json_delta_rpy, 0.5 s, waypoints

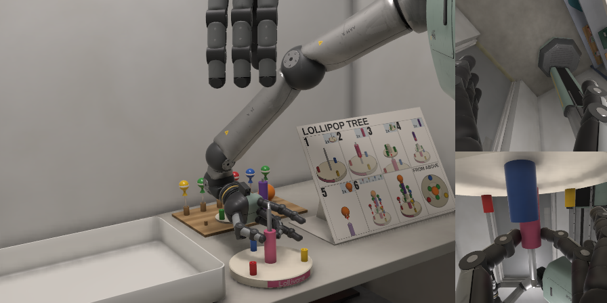R 439 -208 80, -58 76 -29, -80 -60 0, 19, tips 0 -20 144, 23 78 145, 0 17 146, -23 77 145. L 390 402 506, 0 0 -100, 0 -100 0, 126, tips 0 76 145, 23 -74 147, 0 -74 147, -23 -74 147. Base. Camera 315 1023 562, 16 -96 -23, -99 -15 -4

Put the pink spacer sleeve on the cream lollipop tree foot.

{"right": {"position": {"x": 0.3, "y": 0.2, "z": 0.1}, "rotation": {"roll": 0.0, "pitch": 0.1, "yaw": -0.1}, "grip": 0.20, "thumb": {"thumb_x": 0.0, "thumb_y": -3.3, "thumb_z": 0.1}, "index": {"index_x": 0.0, "index_y": 0.9, "index_z": -0.5}, "middle": {"middle_x": 0.0, "middle_y": 3.5, "middle_z": 0.1}, "ring": {"ring_x": 0.0, "ring_y": 0.9, "ring_z": 0.0}}, "left": {"rotation": {"roll": 0.0, "pitch": -0.1, "yaw": 0.0}}}
